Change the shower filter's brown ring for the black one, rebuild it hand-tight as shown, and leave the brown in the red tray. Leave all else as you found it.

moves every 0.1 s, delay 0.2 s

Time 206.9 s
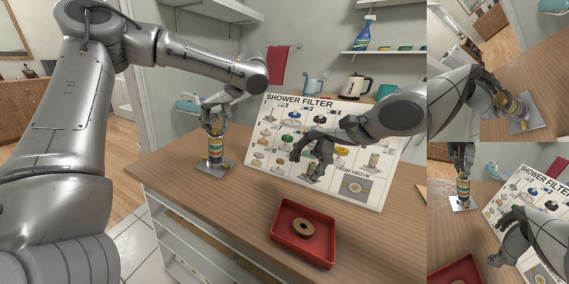C529 R565570343475597499491498600067t512509634i526592636m507593636r489543571e632550256 L503560386499600501590501457037t514476634i525422635m507423636r489456571e446494341 E535528

Lt501497500i500504500m500506499
Lt500501500i500504500m500501500
Li500505500
Lt500499500i501500500m500501500
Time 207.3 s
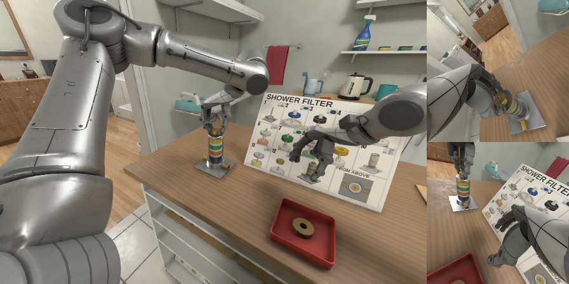C529 R565570343475597499491498600067t512509634i526592636m507593636r489543571e632550256 L503560386499600501590501457028t515473634i525427635m507428635r489456571e446494341 E535528

Lt501488498i499505499m500506498r500500499
Lt502480495i499508497m500510496r500500497
L500499499500502500500t501483495
L500499499500512500500t501481495i499509497m499510496r500500497
L500499499500525500500t501482495r500500497
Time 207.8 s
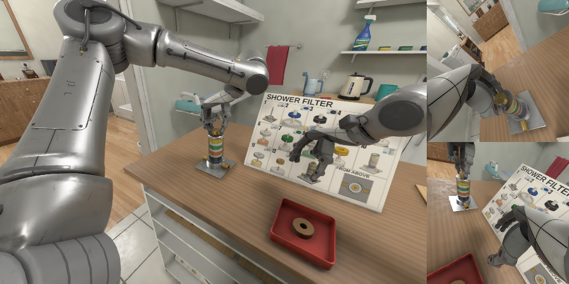C529 R565570343475597499491498600067t512509634i526592636m507593636r489543571e632550256 L503560386499600501590501457026t515472634i526430635m507430636r489456570e446494341 E535528

L500499499501541499500t501482495r500500497e466508497
L500499499500552499500t501480494i498509497m500510496r500500497
L500499499500557499500t502477493i498510497m500511496r500499497
L500499499500558499500t502475492i498512496m500513495r500499497e446525493
